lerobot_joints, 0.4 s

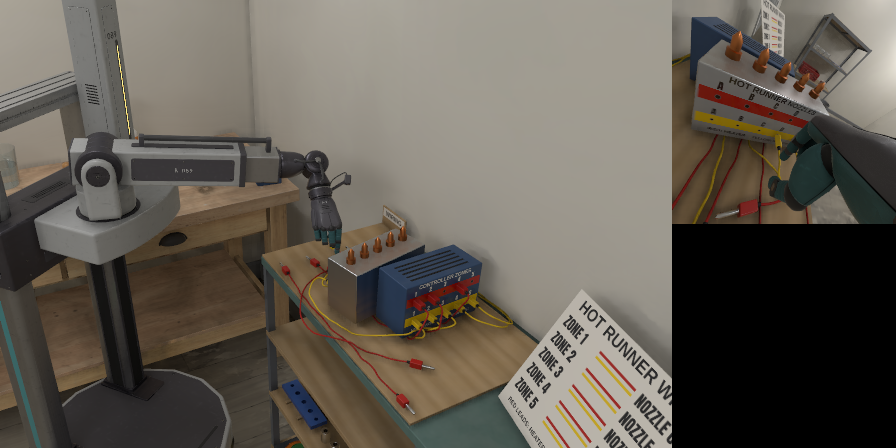R joints -37 84 71 -41 -82 98, 589 249 956, 11 1 -99, 59 -81 6, 10, tips 15 27 122, 15 68 123, 7 36 86, -8 31 78, -18 32 70. Torso joints 704. Base. Camera 1206 -1182 1884, -35 80 -48, 92 40 1
{"j1.pos": -36.5, "j2.pos": 84.2, "j3.pos": 71.3, "j4.pos": -40.7, "j5.pos": -81.6, "j6.pos": 97.5, "grip.pos": 11, "thumb_x.pos": 14.9, "thumb_y.pos": 27.0, "thumb_z.pos": 121.8, "index_x.pos": 15.0, "index_y.pos": 67.9, "index_z.pos": 122.5, "middle_x.pos": 6.6, "middle_y.pos": 36.0, "middle_z.pos": 86.4, "ring_x.pos": -8.5, "ring_y.pos": 31.1, "ring_z.pos": 78.2, "little_x.pos": -18.1, "little_y.pos": 32.0, "little_z.pos": 70.0, "t1.pos": 703.6, "forward.pos": 0.0, "left.pos": 0.0, "turn_left.pos": 0.0}

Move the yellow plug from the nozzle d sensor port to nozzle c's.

{"j1.pos": -36.1, "j2.pos": 84.0, "j3.pos": 93.0, "j4.pos": -42.1, "j5.pos": -88.3, "j6.pos": 111.3, "grip.pos": 11, "thumb_x.pos": 15.0, "thumb_y.pos": 26.8, "thumb_z.pos": 121.8, "index_x.pos": 14.9, "index_y.pos": 67.9, "index_z.pos": 122.5, "middle_x.pos": 6.5, "middle_y.pos": 35.7, "middle_z.pos": 86.4, "ring_x.pos": -8.5, "ring_y.pos": 31.0, "ring_z.pos": 77.1, "little_x.pos": -17.8, "little_y.pos": 32.3, "little_z.pos": 70.5, "t1.pos": 703.6, "forward.pos": 0.0, "left.pos": 0.2, "turn_left.pos": 0.0}
